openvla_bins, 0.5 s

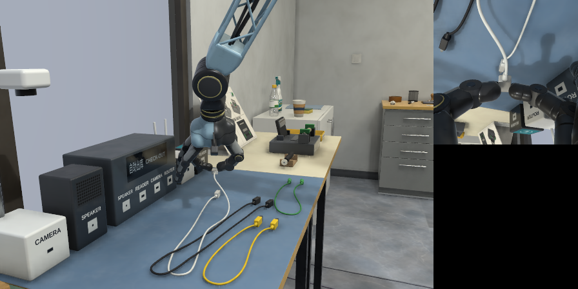R -7 67 1023, 2 79 62, -100 1 2, 9, tips 0 -19 158, 30 96 176, 0 14 160, -30 95 176. Camera 382, -1 -98 -21

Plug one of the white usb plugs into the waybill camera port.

98 130 82 126 82 119 0 128 129 127 128 128 128 128 126 127 128 129 128
